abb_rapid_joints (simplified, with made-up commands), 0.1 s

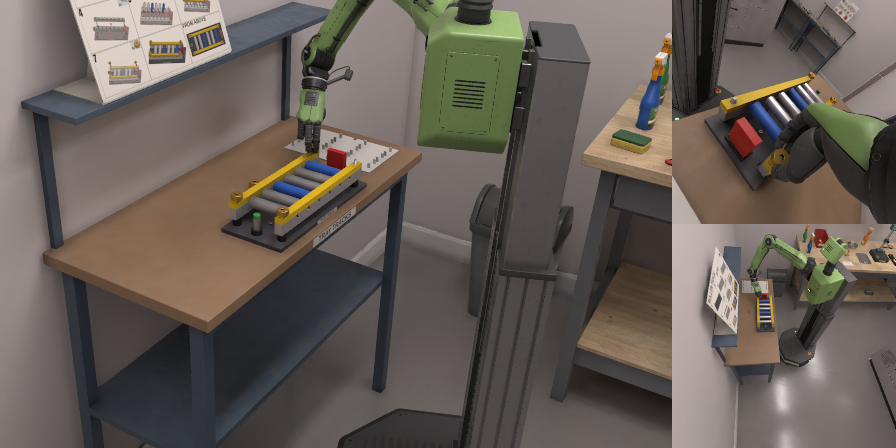R joints -62 123 89 43 42, 389 -390 89, 2 -5 -100, 2 100 -5, 23, tips 15 23 125, 24 61 126, 7 62 126, -10 40 66. Torso joints 790. Base. Camera 129 1562 964, 8 -87 -49, -99 -13 5
MoveAbsJ [-62.0,123.2,88.5,43.5,42.4], v10, fine, tool0;
g_MoveTo 23.3;
Set_thumb [14.6,23.3,124.9];
Set_index [24.3,60.8,126.0];
Set_middle [6.6,62.4,125.7];
Set_ring [-9.8,39.9,65.7];
Set_torso [789.6];
Set_base [0.0,0.0,0.0];

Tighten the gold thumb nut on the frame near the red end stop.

MoveAbsJ [-62.2,123.2,88.3,43.6,42.5], v10, fine, tool0;
g_MoveTo 5.6;
Set_thumb [17.6,49.4,116.4];
Set_index [21.8,50.5,121.4];
Set_middle [5.5,53.0,120.6];
Set_ring [-9.8,40.4,63.7];
